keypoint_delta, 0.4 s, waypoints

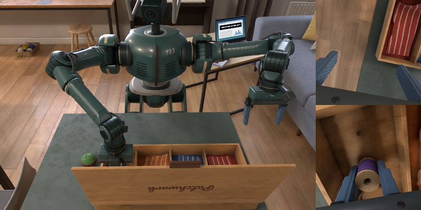R -137 715 523, 0 100 0, 100 0 1, 31. L 357 544 605, 0 98 -17, -100 0 -2, 100. Base. Camera 746, 0 62 79, 100 0 0

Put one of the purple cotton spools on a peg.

R500510500531499500469499500 L500500500 B500500500
